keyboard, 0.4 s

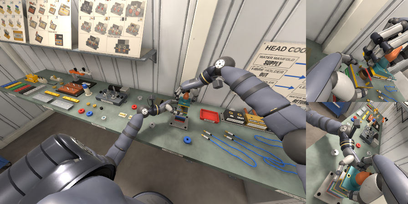R 170 356 409, 0 100 0, -94 0 34, 51, tips 15 14 124, 23 81 125, 6 81 125, -10 43 56, -22 42 51. L 166 425 410, 92 17 -34, -34 0 -94, 51, tips 17 -15 124, 25 -81 125, 8 -81 125, -10 -43 56, -22 -42 51. Base. Head 33 42. Camera 536, 0 67 75, 100 0 0

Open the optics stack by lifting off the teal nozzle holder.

R> a1 r9 x15 L> a1 r2 x15
